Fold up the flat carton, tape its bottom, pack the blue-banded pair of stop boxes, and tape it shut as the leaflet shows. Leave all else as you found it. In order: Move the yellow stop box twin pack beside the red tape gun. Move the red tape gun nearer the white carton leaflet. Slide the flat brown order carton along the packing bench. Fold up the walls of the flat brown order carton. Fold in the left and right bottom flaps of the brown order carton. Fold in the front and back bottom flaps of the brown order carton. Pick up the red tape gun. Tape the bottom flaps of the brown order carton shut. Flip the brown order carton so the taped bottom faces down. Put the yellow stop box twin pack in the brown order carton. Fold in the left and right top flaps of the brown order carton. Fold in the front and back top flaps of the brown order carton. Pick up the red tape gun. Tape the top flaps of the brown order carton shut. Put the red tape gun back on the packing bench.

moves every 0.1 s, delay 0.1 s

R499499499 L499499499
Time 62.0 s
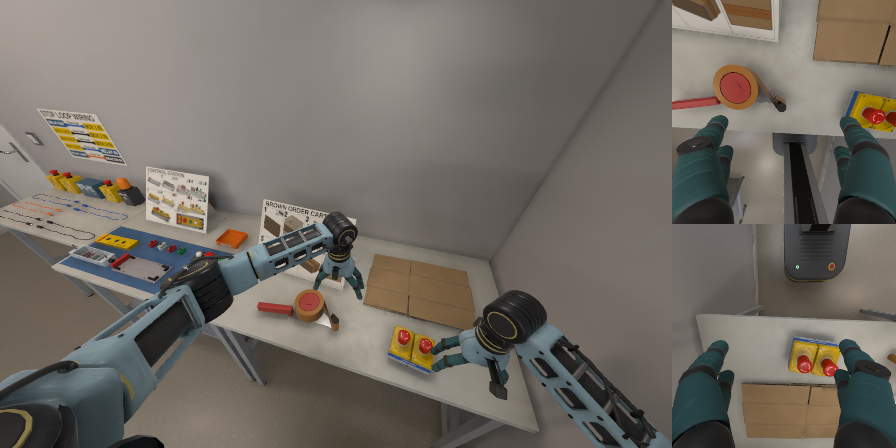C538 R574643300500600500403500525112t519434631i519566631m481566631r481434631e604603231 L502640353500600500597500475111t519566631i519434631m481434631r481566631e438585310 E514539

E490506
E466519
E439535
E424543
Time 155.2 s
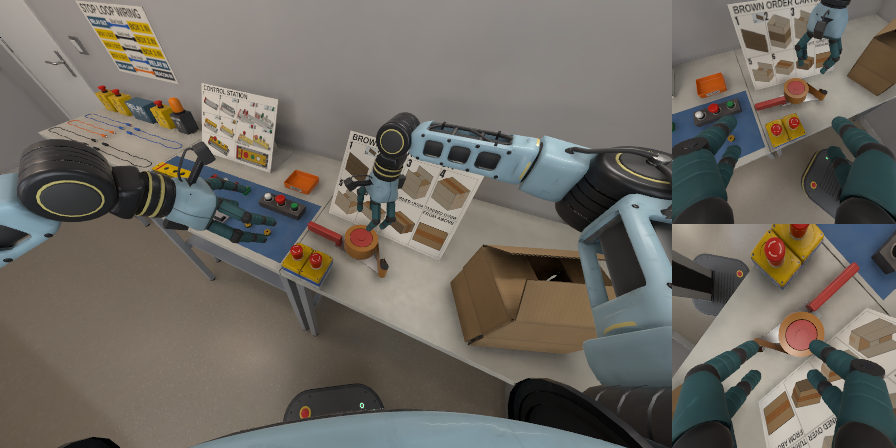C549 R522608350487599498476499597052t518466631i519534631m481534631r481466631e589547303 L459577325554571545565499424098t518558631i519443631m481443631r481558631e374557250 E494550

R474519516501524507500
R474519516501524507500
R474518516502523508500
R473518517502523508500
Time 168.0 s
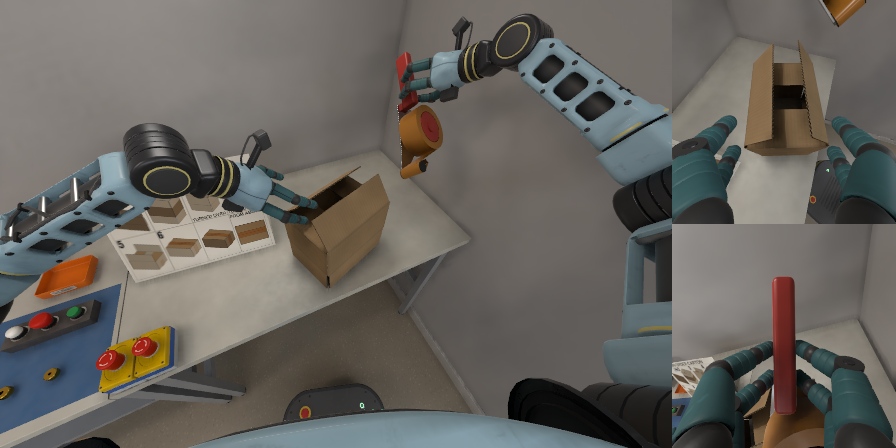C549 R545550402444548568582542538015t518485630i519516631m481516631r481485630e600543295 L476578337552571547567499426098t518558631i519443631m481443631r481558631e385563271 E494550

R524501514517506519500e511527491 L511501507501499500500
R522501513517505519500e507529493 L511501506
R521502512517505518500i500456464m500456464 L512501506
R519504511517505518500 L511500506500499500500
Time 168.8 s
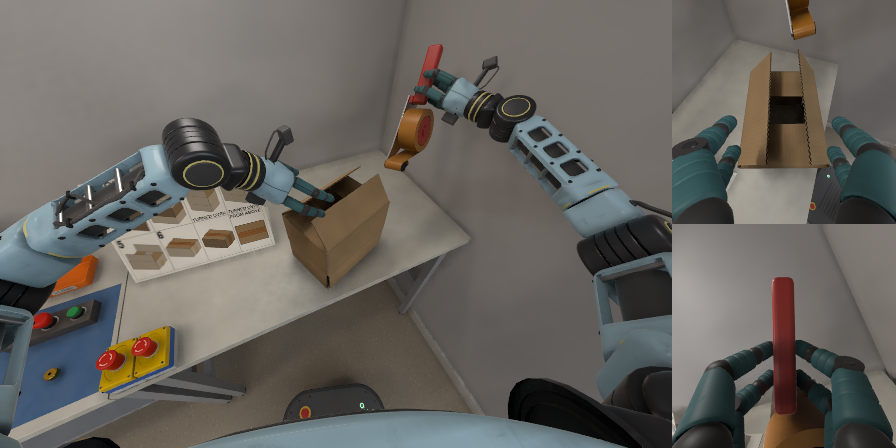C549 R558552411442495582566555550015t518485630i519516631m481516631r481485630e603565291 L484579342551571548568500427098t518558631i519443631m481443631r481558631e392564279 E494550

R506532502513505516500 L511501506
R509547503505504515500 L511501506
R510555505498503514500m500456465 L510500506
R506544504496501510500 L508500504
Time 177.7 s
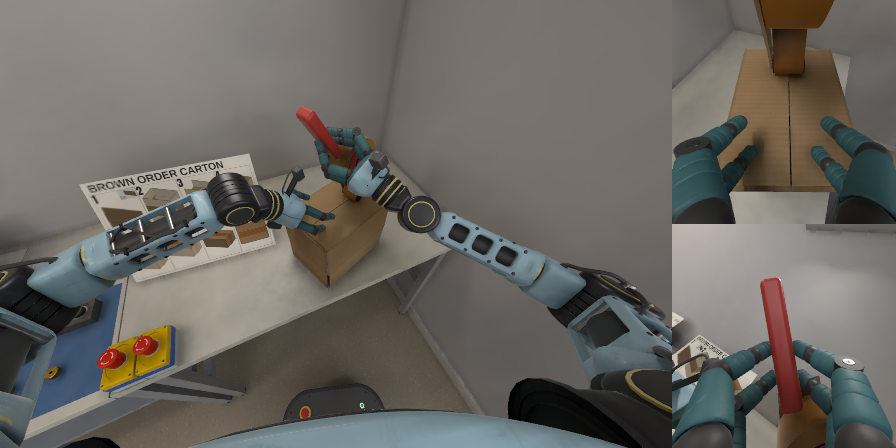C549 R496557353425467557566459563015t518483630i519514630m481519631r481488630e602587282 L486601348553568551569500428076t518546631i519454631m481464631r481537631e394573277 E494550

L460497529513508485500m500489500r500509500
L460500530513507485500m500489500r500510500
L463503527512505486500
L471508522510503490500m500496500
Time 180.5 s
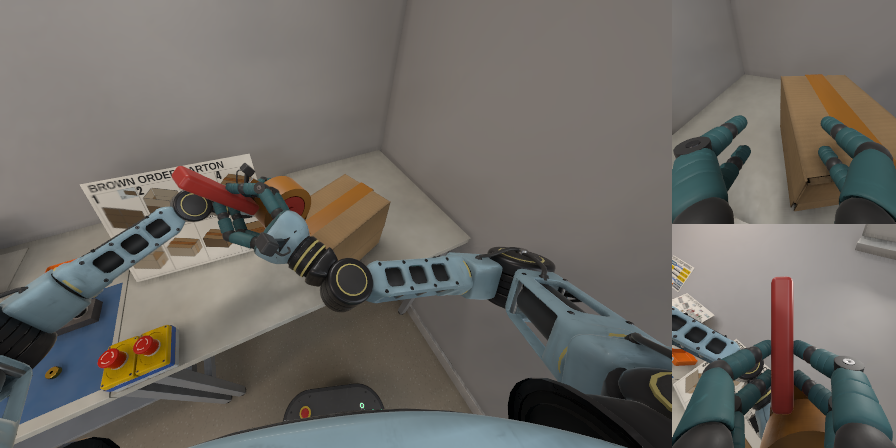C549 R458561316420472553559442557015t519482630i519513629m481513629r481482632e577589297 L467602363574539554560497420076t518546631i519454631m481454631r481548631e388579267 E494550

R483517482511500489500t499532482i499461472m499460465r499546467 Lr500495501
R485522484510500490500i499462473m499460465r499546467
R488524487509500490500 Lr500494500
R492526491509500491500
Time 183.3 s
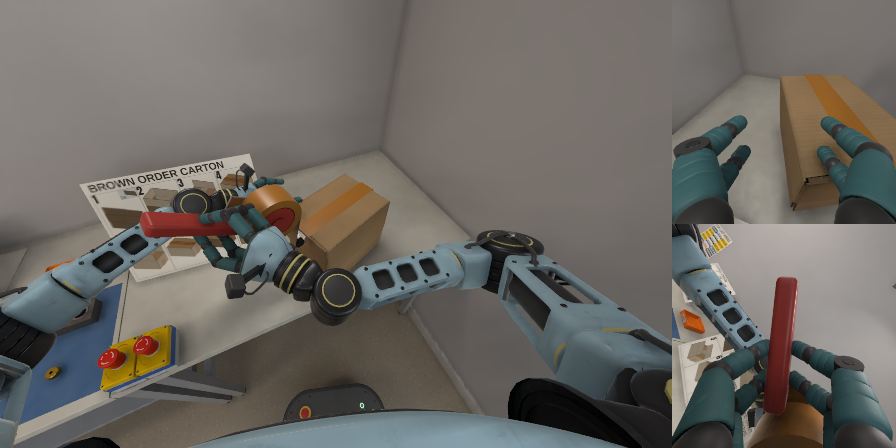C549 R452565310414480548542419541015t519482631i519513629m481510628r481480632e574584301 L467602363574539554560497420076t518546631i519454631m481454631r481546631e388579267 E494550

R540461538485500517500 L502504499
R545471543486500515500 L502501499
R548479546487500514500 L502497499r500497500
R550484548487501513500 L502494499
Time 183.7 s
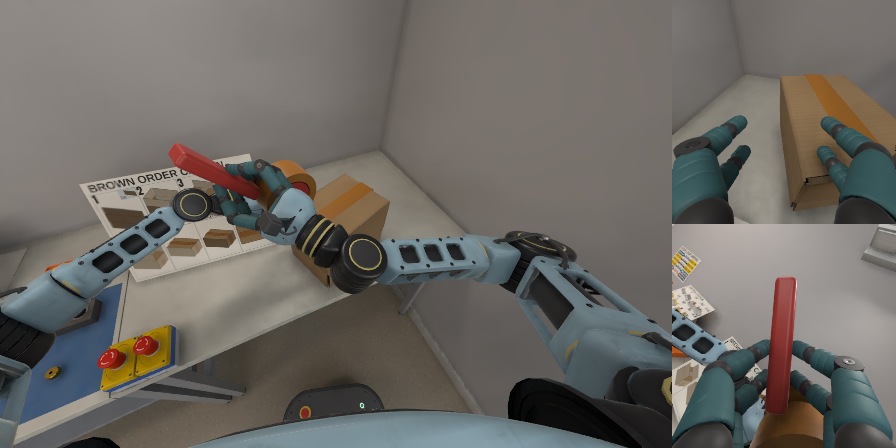C549 R464553322419473552556438555015t519482631i519513629m481511629r481480631e583582299 L467602362574540554560497420076t518546631i519454631m481454631r481546631e388579267 E494550

R550485547488501513500t499533480i500462475m500462471 L501491499
R550486546488501514500 L501489499r500499500
R550488545488501514500 L500488499r500502500
R551491546487501514500 L499489500
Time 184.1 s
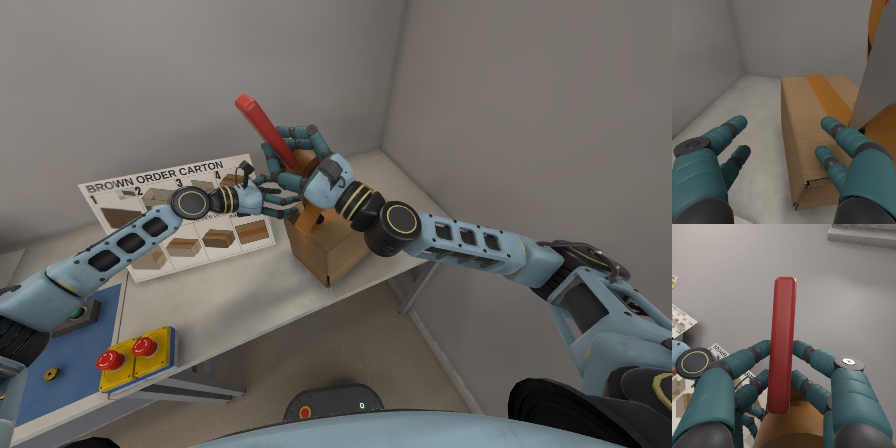C549 R480548336423470556564456563015t519483630i519514629m481512629r481481631e595581291 L467600362573541555560499420076t518546631i519454631m481454631r481544631e387577266 E494550

R551495547487501514500 L497491501
R550499548487501514500 L496492503
R550503548487501514500 L496493503
R550506548487500514500 L495492504e501496504
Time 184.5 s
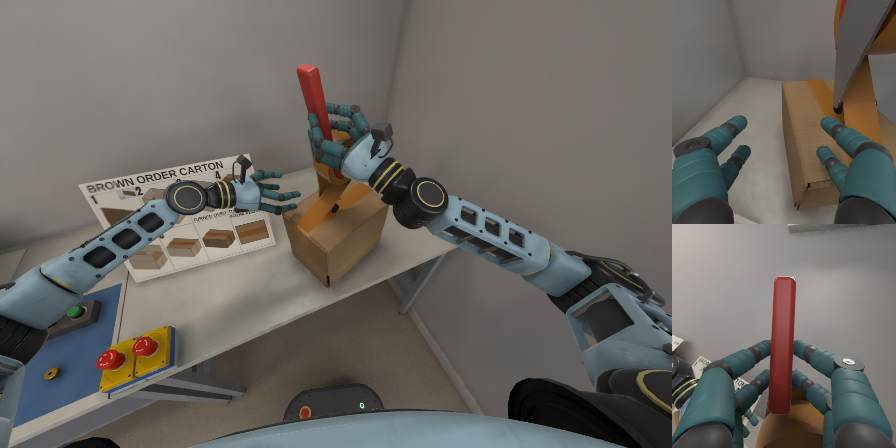C549 R496546352428467561569476568015t519483630i519514630m481513629r481482631e601583284 L466597363573541555560500420076t518546631i519454631m481454631r481546631e387576266 E494550

R550508548486500514500 L495492504e501496504
R550509547486501514500i500460473m500460468r500546464 L494493504e501496504
R550509547486501514500 L494493504
R550509547486501514500 L494493504
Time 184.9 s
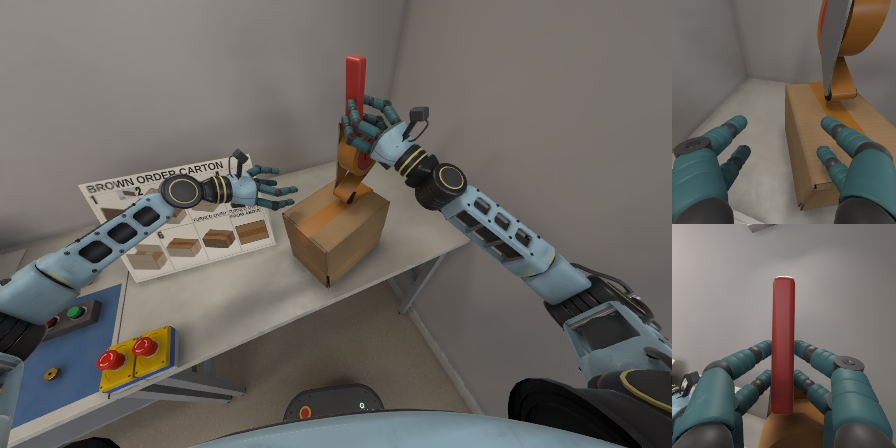C549 R512548368433466566571498571015t519484630i519515630m481514630r481483630e601589279 L465595364573541555560500420076t518546631i519454631m481454631r481546631e387575267 E494550

R550509547486501514500e488509504 L494493505
R550509547486501515500e486507508 L495493505
R550509547486501515500e486504511 L495493504
R550508547486501514500r500544466e487498515 L494492504
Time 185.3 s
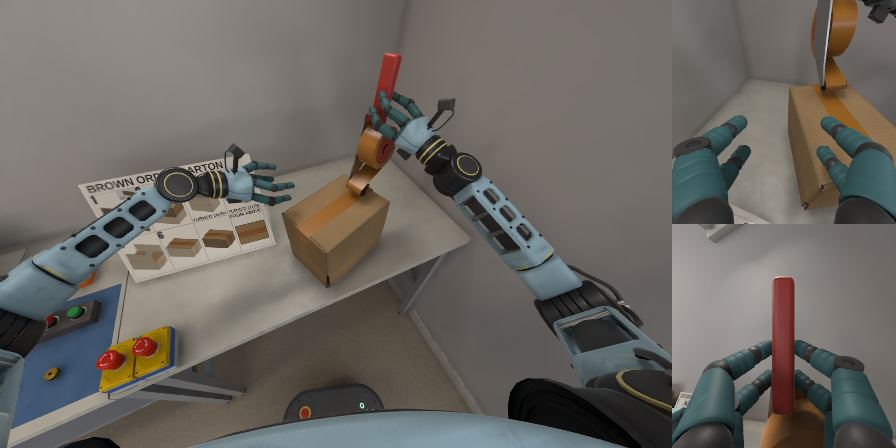C549 R528551383438466571569520569015t519484630i519515630m481514630r481484630e598592280 L463593366573541555560500420076t518546631i519454631m481454631r481546631e387575268 E494550

R549508547486501514500 L494492504
R549507547486501514500 L494492504
R549508547486501515500 L494493504
R547506544487501514500 L494493504
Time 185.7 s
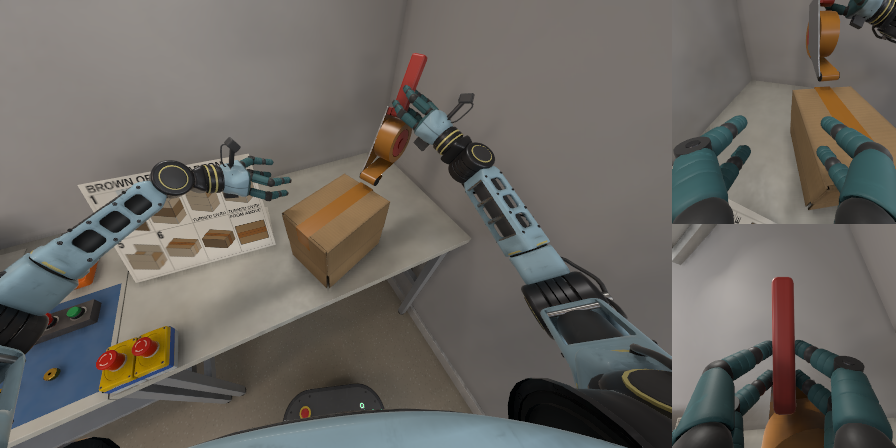C549 R544555399444468576565541565015t519484629i519515631m481515630r481484630e594591284 L461591368573541555560500420076t518546631i519454631m481454631r481546631e387574269 E494550

R533504531490501510500i501458471m501457467
R518501517
hold
Rt500530482r501542468
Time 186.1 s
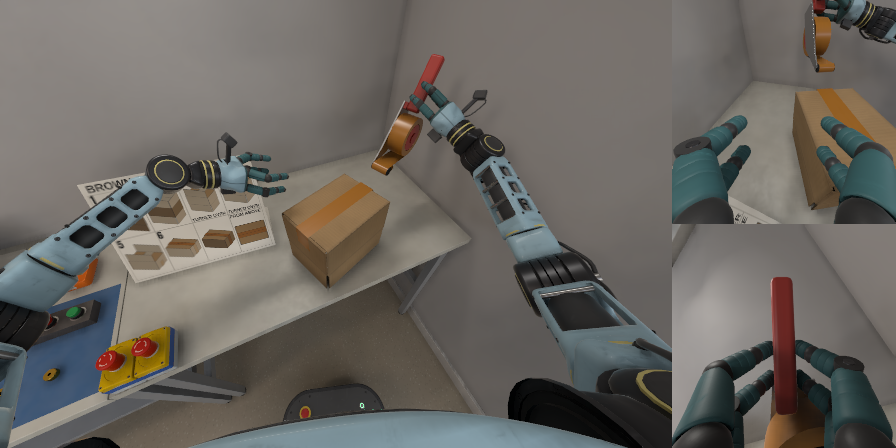C549 R557557411447471580559556559015t518485629i519516631m481516630r481485630e590586290 L459589369573541555560500420076t518546631i519454631m481454631r481546631e388573269 E494550

R500497498 L499499498
hold
hold
hold
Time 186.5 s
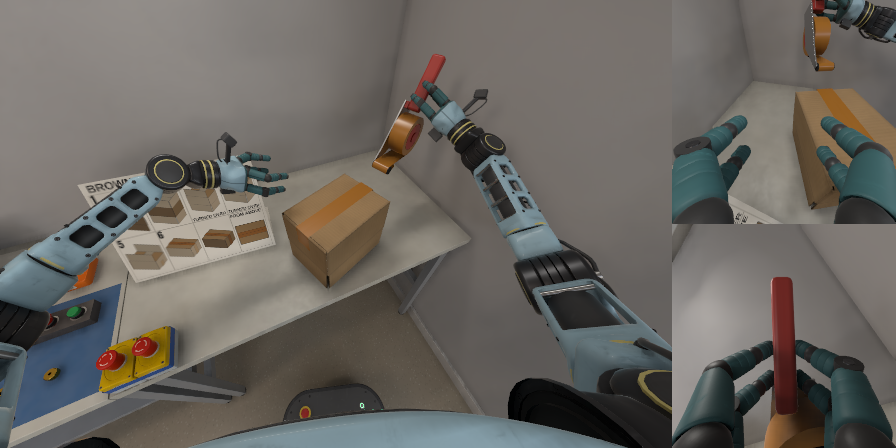C549 R557557411448471581559556558015t519485629i519516631m481516630r481485630e591586291 L459589370573541555560500420076t518546631i519454631m481454631r481546631e388573269 E494550

R498497498
R498497498
hold
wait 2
R484502488496496495500 L499497492499500501500
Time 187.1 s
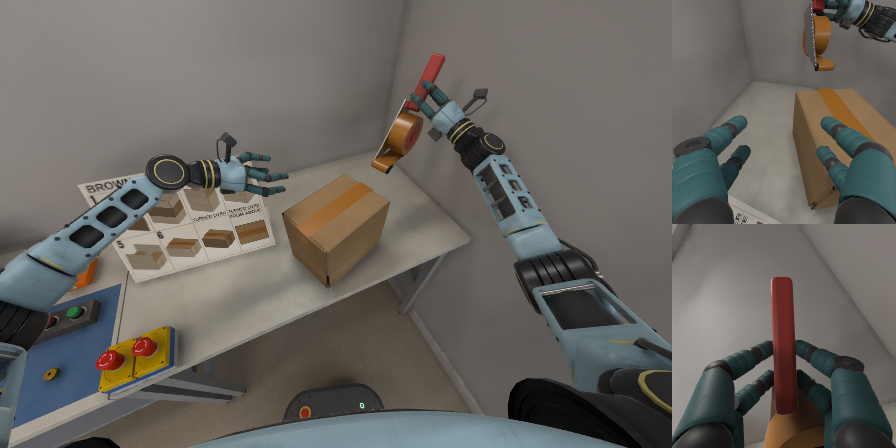C549 R557557412448471581559556558015t519485629i519516631m481516630r481485630e591586291 L459589370573541555560500420076t518546631i519454631m481454631r481546631e388573269 E494550

R468506476492492489500 L499495485498500502500
R455510466489488485500i501458470m501456466 L499493479498499503500
R451512462487486483500 L499492476497499504500
R450514461486486482500 L498492477497499504500
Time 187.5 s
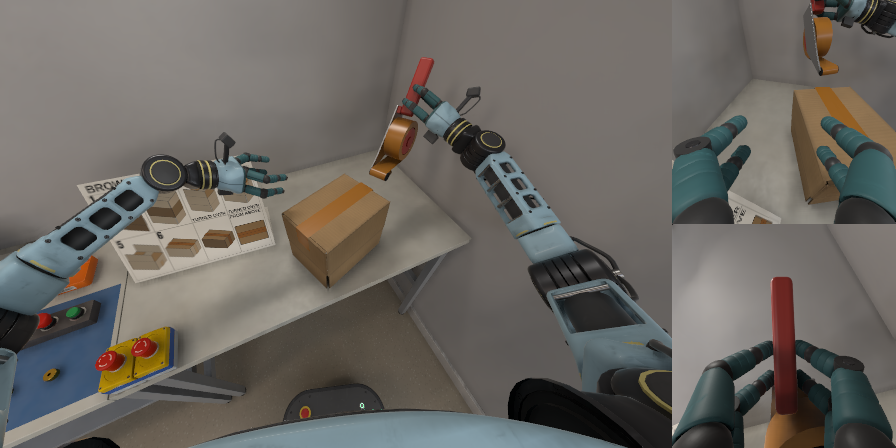C549 R549559406441481579560554558015t519485629i519516631m481516630r481485630e597582288 L459588366572543554560500420076t518546631i519454631m481454631r481546631e386572267 E494550

R450515463486486482500 L498493478497500504500
R451515463486486482500 L499493478497500504500
R451515463486486482500 L499493478497499504500
R451514463486486481500t500529483i501457469m501456465r501542469 L499493477496499504500
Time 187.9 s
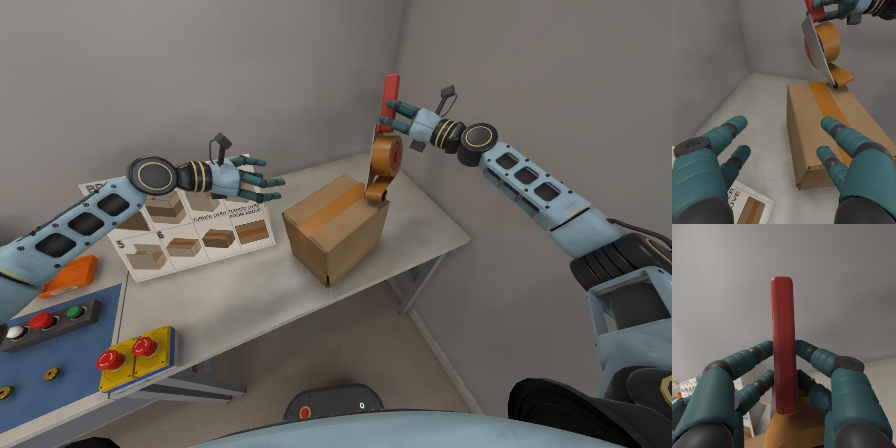C549 R532564395428504569561551560015t519485629i519516631m481516630r481485630e605570288 L459586360570548554561500421076t518546631i519454631m481454631r481546631e382569264 E494550

R451513463487486481500 L499493477496499504500
R450513463488486481500 L499493477497500504500
R450513463489486480500 L499493478497500504500
R449513463491487479500 L499493478497500504500
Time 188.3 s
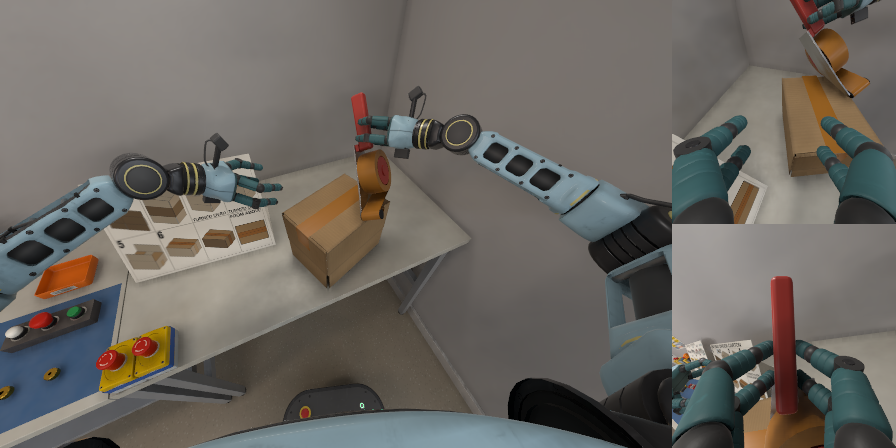C549 R516569384422528556562548563015t519485629i519516631m481516630r481485630e605560291 L458584353567553553562500422076t518546631i519454631m481454631r481546631e380565260 E494550

R449513463493487479500 L499493478497499504500
R449513463495487478500 L499493477496499504500
R449512463496486478500i501457469m501456464r501542469 L499493477
R449512463497486478500e460480524 L499493477496500504500e497495494
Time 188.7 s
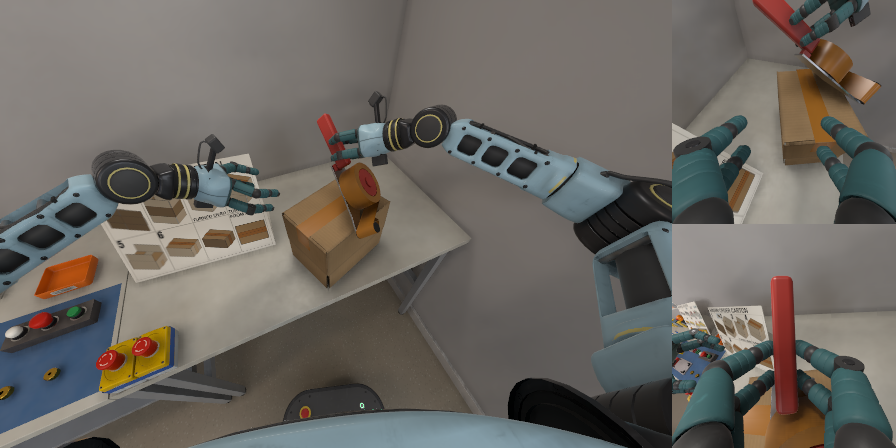C549 R500575372424550541562539568015t519485629i519516631m481516630r481485630e598555298 L458582346564557552563500422076t518546631i519454631m481454631r481546631e378563257 E494550

R449513463498486477500 L499493478497500504500e496490493
R449513463498486477500 L499493478496500504500
R449513463498486477500 L499493478497499504500
R448513463499486477500 L500493477497499504500
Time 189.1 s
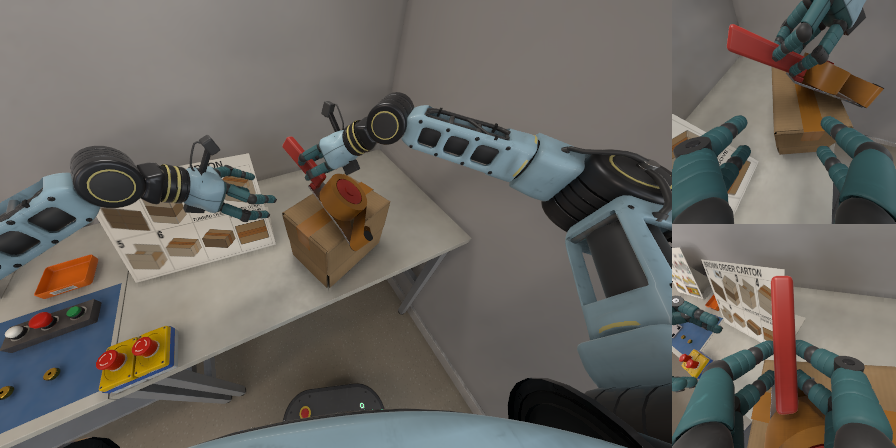C549 R483580361433568528559526576015t519485629i519516631m481516630r481485630e585548305 L457580340561562550563500423076t518546631i519454631m481454631r481546631e376560254 E494550

R449514464499486477500 L500493477497499504500
R452517466499487477500 L500493477496499504500
R458521469500487478500 L500493478496500504500
R469532476501487478500e439496500 L500493478496500504500
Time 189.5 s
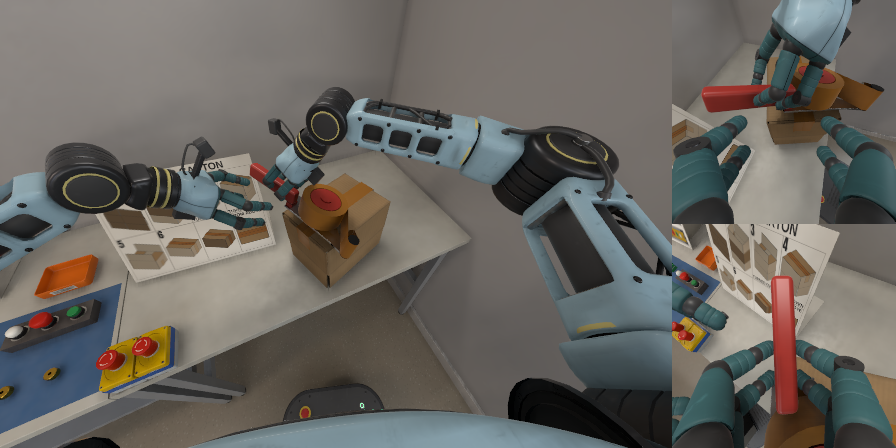C549 R467585350448584518551514585015t519485629i519516631m481516630r481485630e566544310 L457578333557566548565500424076t518546631i519454631m481454631r481546631e375557250 E494550

R481538484503487479500e450500497 L500493479497500504500
R492531491503490485500 L501495484
R498518495502494491500
Rt499529484i501457469m501455464r501542469
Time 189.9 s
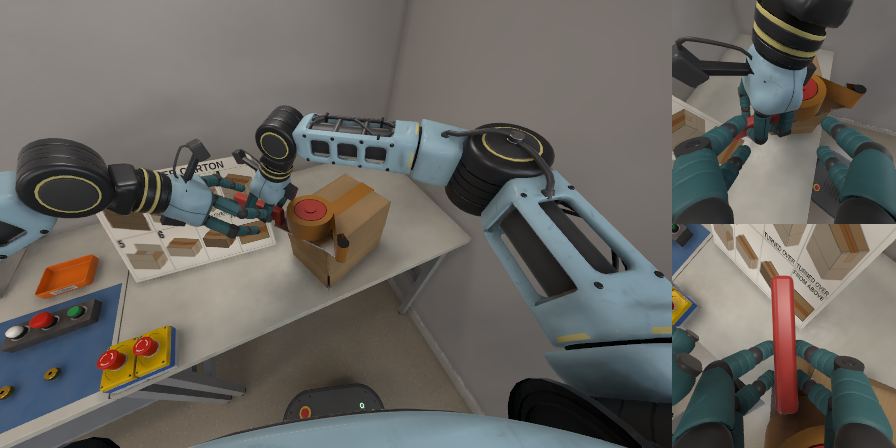C549 R459597344465593513541502591015t519485629i519516631m481516630r481485630e550544310 L456577327554570546565500424076t518546631i519454631m481454631r481546631e374555248 E494550

Ri501457468m501456463r501542469
Ri501457468m501456463r501542469 L502499499
Ri501457468m501456463r501542469
Ri501457468m501456463r501542469
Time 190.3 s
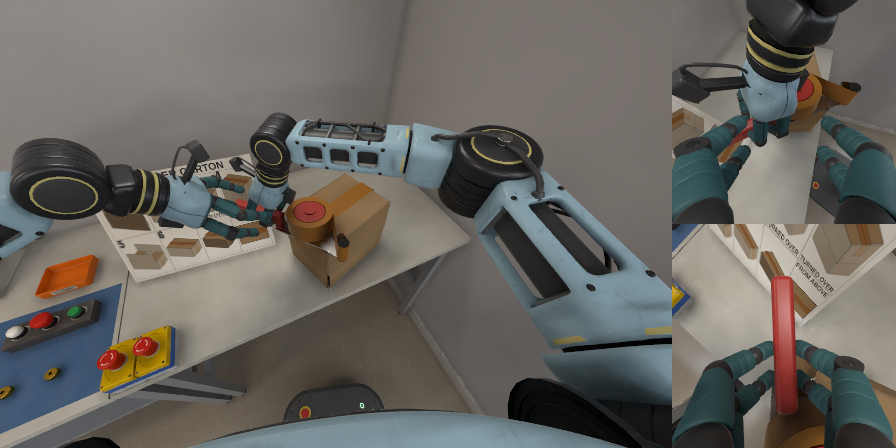C549 R458599344468594513539500592015t518485629i519516631m481516630r481485630e548544310 L456576326554570546565500424076t518546631i519454631m481454631r481546631e374555248 E494550

R502498499500500499500i501457467m501455463r501542469
R502499499i501457467m501455463r501542469 L503499499
Ri501457467m501455463r501542469
Ri501457467m501455463r501542469 L503499499
Rt500528484i501457467m501455463r501542469
Ri501457467m501456463r501542469
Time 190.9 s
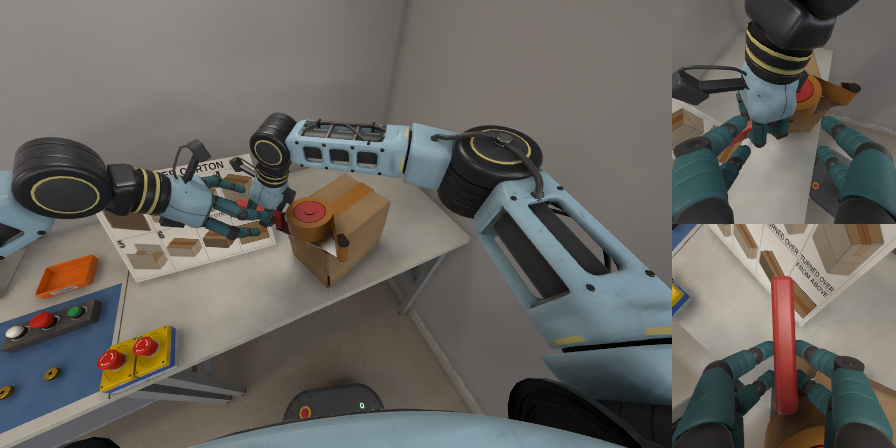C549 R458599344468594513539500592015t518485629i519516631m481516630r481485630e548544310 L457576326554570546565500424076t518546631i519454631m481454631r481546631e374555248 E494550

Ri501457467m501456463r501542469 L502499498
R502498499500500499500i501457467m501456463r501542469
Ri501457467m501455463r501542469 B500500502
Ri501457467m501455463r501542469 B502500509
Rt499528485i501457468m501455463r501542470 B505500520
R501499499i501457468m501455463r501542470 B509500533
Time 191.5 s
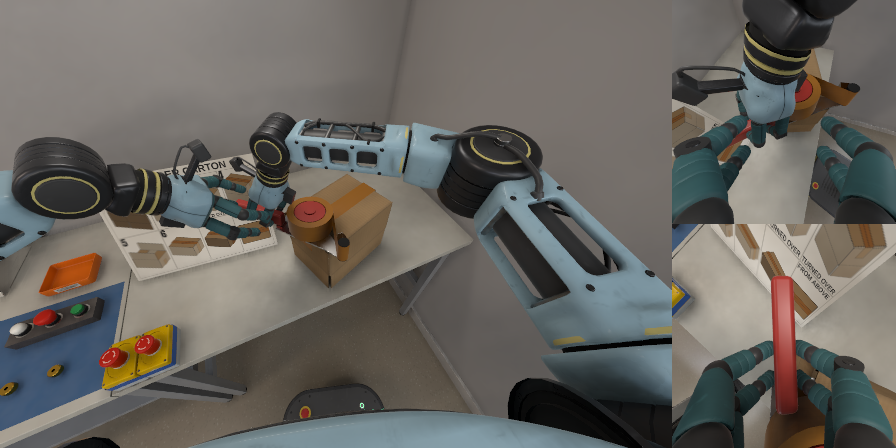C549 R458599344468594513539500592015t519485629i519516631m481516630r481485630e548544310 L457576326554570546565500424076t518546631i519454631m481454631r481546631e374555249 E494550

Ri501457468m501455463r501542470 B512500545
Ri501457468m501455463r501542470 B514500555
Ri501457468m501455463r501542470 B516500563
Ri501457467m501455463r501542470 L501499498 B518500570
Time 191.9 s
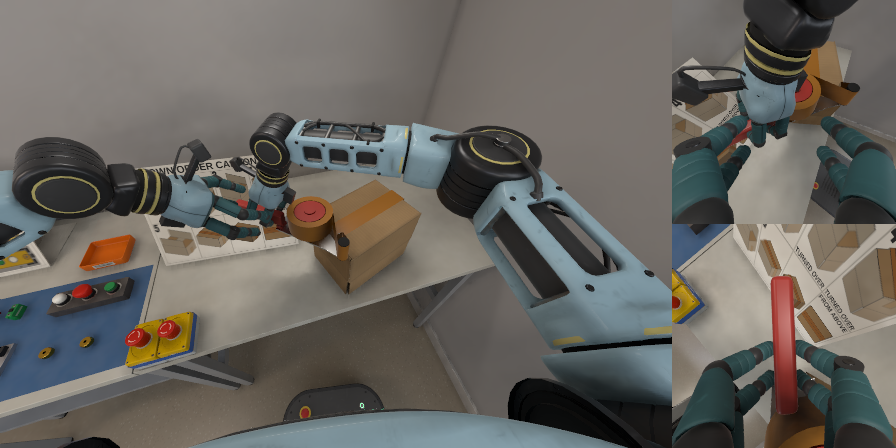C549 R458599344469594513539500592015t518485629i519516631m481516630r481485630e550544308 L457576326554571546565500424076t518546631i519454631m481454631r481546631e375555250 E494550

Ri501457467m501455463r501542470 B520500576
Ri501457467m501455463r501542470 B520500579
Ri501457467m501455463r501542470 B520500580
Ri501457467m501455463r501542470 B520501579
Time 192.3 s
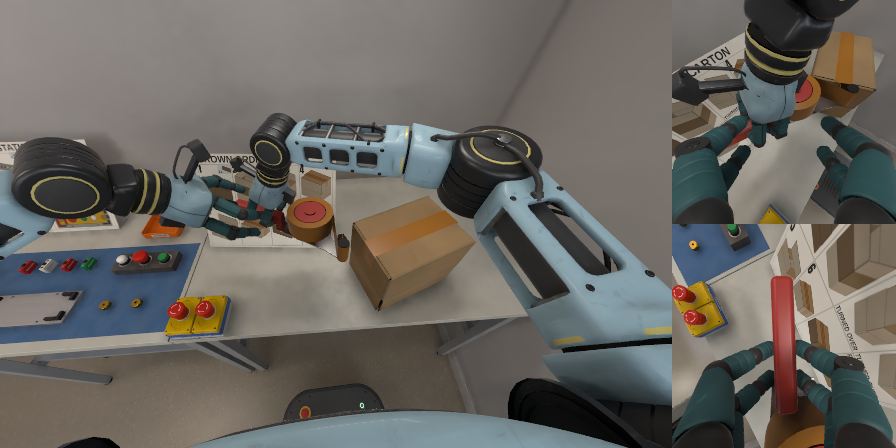C549 R458599344468594513539500592015t518485629i519516631m481516630r481485630e550544307 L457576326554570546565500424076t518546631i519454631m481454631r481546631e375555251 E494550

R502497497i501457467m501455463r501542470 B520501576
Ri501457467m501455463r501542470 B518500571
Ri501457467m501455462r501542469 B516500564
Ri501457467m501455462r501542469 B514500555
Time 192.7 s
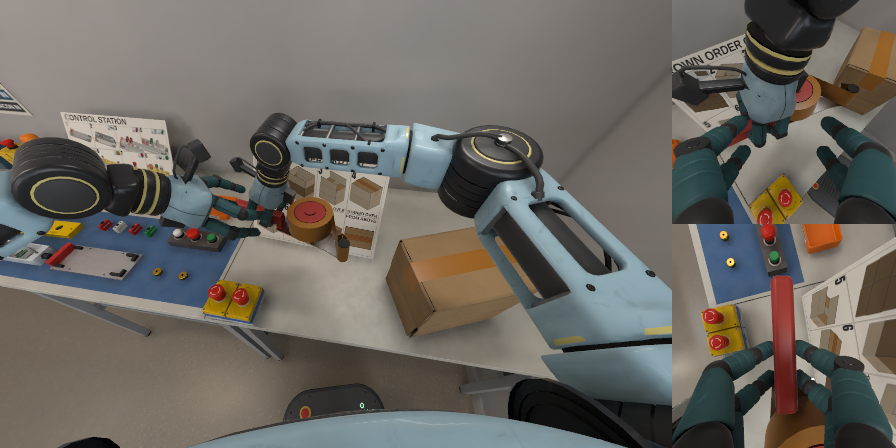C549 R459599344468594513539500592015t518485629i519516631m481516630r481485630e549544310 L457576326554570546565500424076t518546631i519454631m481454631r481546631e374555248 E494550

Ri501457467m501455462r501542470 B512500545
Ri501457467m501455462r501542470 B509500535
Ri501457467m501455462r501542470 B506500523
Ri501457466m501455462r501542469
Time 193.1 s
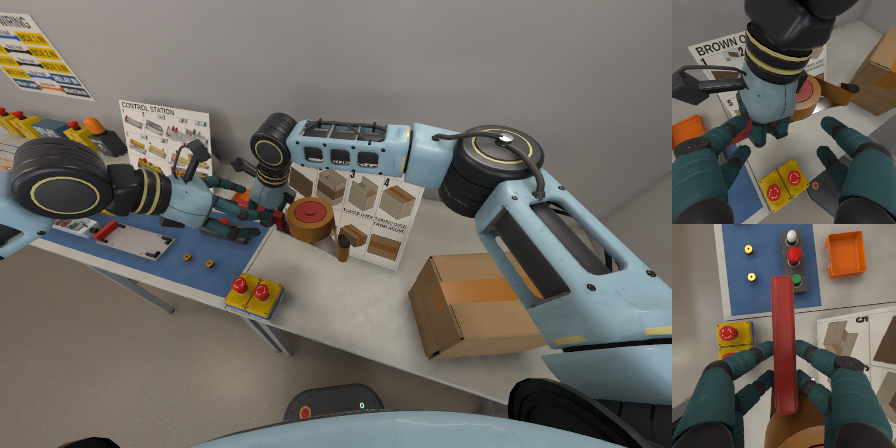C549 R459599344468594513539500592015t518485629i519516631m481516630r481485630e549544309 L457576326554570546565500424076t518546631i519454631m481454631r481546631e375555249 E494550

Ri501457466m501455462r501542469
Ri501457467m501455462r501542470
Ri501457467m501455462r501542470
R501499499500500498500i501457467m501455462r501542470
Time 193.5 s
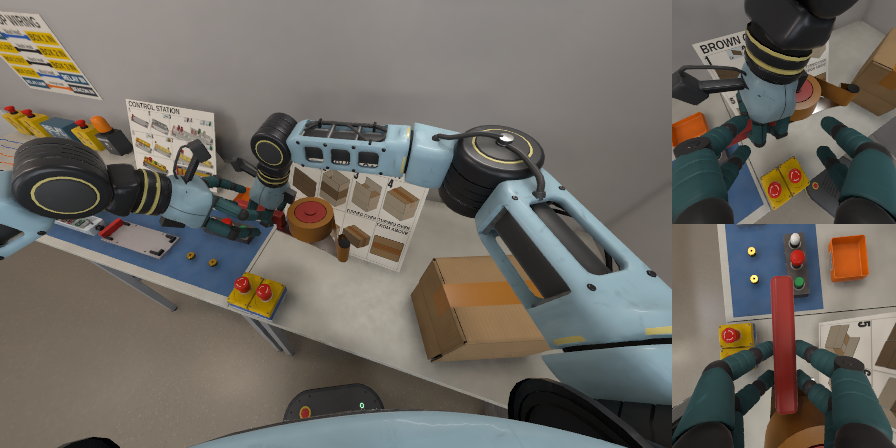C549 R459599344468594513539500592015t518485629i519516631m481516630r481485630e548544310 L457576326554570546565500424076t518546631i519454631m481454631r481546631e374555249 E494550

Ri501457467m501455462r501542470
Ri501457467m501455462r501542470
Ri501457467m501455462r501542470
Ri501457467m501455462r501542470
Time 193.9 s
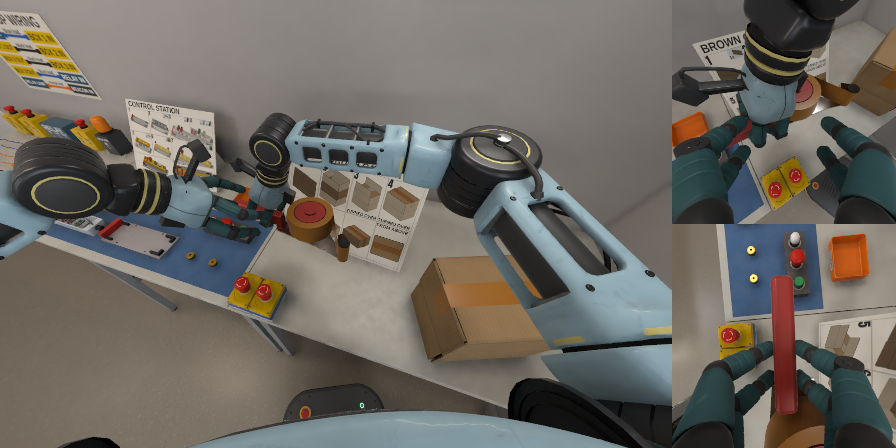C549 R459599344469594513539500592015t518485629i519516631m481516630r481485630e548544310 L457576326554570546565500424076t518546631i519454631m481454631r481546631e374555248 E494550

Rt500528486i501457467m501455462r501542470
Ri501456467m501455462r501542470
Ri501457467m501455462r501542470
Ri501457467m501455462r501542470
Ri501457467m501455462r501542470
R502507498i501457467m501455462r501542470
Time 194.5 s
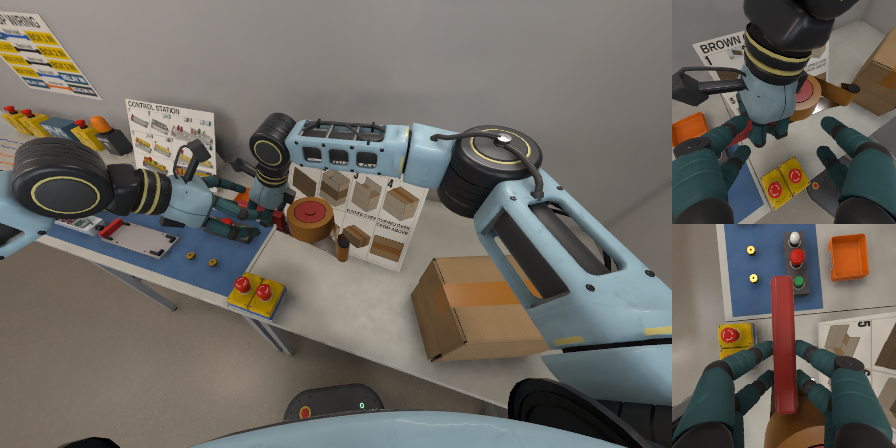C549 R459599344469594513539500592015t519485629i519516631m481516630r481485630e548544310 L457576326554570546565500424076t518546631i519454631m481454631r481546631e374555248 E494550

R501526498i501457467m501455462r501542470
R501545498i501457466m501455462r501542470
R501557497500499499500i501457466m501455462r501542470
R501562497i501457467m501455462r501542470e494530498
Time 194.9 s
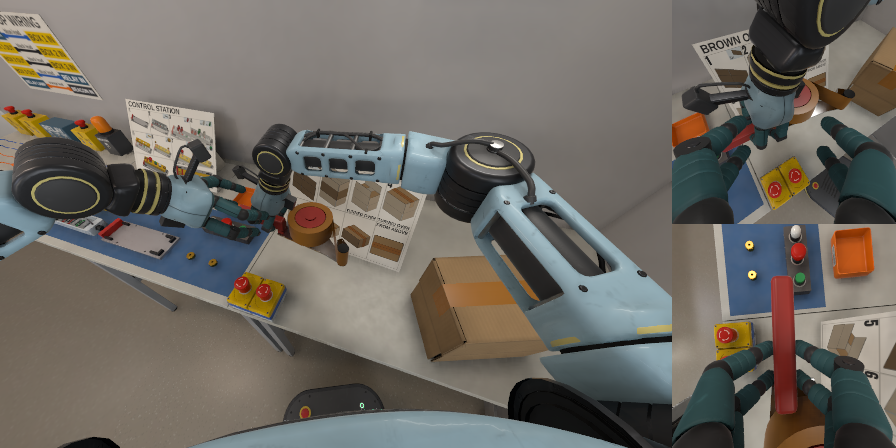C549 R458606344469594513539500592015t519485629i519515631m481516630r481485630e547547310 L457576326554570546565500424076t518546631i519454631m481454631r481546631e374555249 E494550

R501564497i501457467m501456462r501542470e492531496
R501563497i501457467m501455462r501542470e490531495
R501563497i501457467m501455462r501542470e488532493
R502558497i501457467m501455462r502542470e489532491
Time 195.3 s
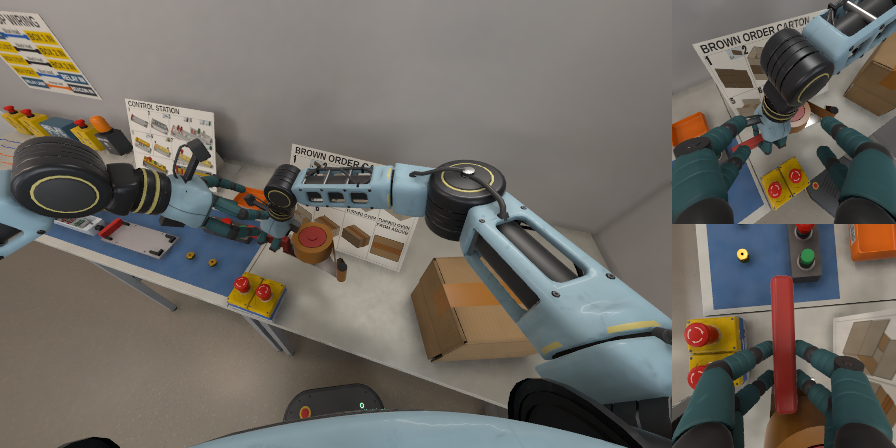C549 R458626344469594512538500593015t519485629i519515631m481516630r481485630e545557309 L457576326554570546565500424076t518546631i519454631m481454631r481546631e374555248 E494550

R502548497i501457467m501456462r502542470e489526491
R502537498i501457467m501456462r502542470e490520492
R502528498501500499500i501457467m501456462r502542470e491515493
R501519498501500501500t500516493i501472485m501471483r501526487e493511496
